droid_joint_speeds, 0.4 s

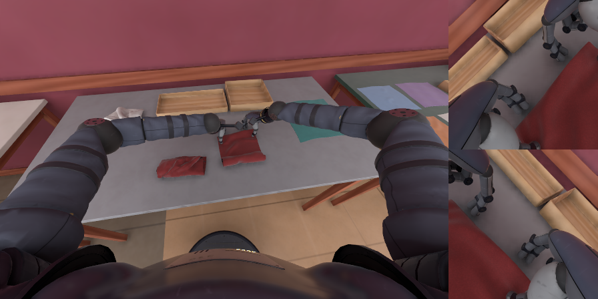R joints 82 33 -109 75 77 -29 24, 651 -129 16, -2 6 -100, 87 50 1, 50, tips 15 14 124, 24 79 125, 6 79 125, -10 40 66, -21 39 60. L joints 73 20 -98 84 38 -58 77, 610 12 16, 1 -6 -100, -99 11 -1, 49, tips 15 -15 124, 24 -79 126, 7 -79 126, -10 -40 66, -21 -39 59. Torso joints 684. Base. Head 0 54. Camera 123 0 585, 58 0 -81, 0 -100 0

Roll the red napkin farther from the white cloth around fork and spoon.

[0.01, 0.06, -0.01, 0.10, -0.08, 0.00, 0.08, 0.64, 0.000, 0.015, 0.000, 0.000, -0.017, 0.000, 0.000, -0.017, 0.000, 0.000, 0.000, 0.000, 0.000, 0.000, 0.000, -0.01, 0.03, 0.00, 0.09, -0.04, -0.05, 0.05, 0.66, 0.001, -0.014, 0.000, 0.000, 0.020, 0.000, 0.000, 0.020, 0.000, 0.000, 0.000, 0.000, 0.000, 0.000, 0.000, 0.000, 0.000, 0.000, 0.000, 0.00, 0.00]
